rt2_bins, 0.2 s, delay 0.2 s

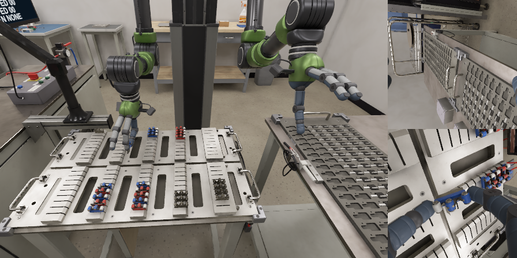R 514 -256 99, 56 -13 -82, 80 -14 58, 59, tips 0 -27 145, 12 24 150, -12 74 147. L 671 221 303, 88 0 -47, -47 0 -88, 126, tips 0 75 145, 12 -74 147, -12 -74 147. Base. Camera 987 -71 512, -79 6 -61, 6 100 2

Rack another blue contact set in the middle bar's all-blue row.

0 110 138 128 149 137 64 143 128 128 128 128 128 128 128 128 128 128 128 128 128 128 128 0 128 128 128 128 128 128 128 128 128 128 128 128
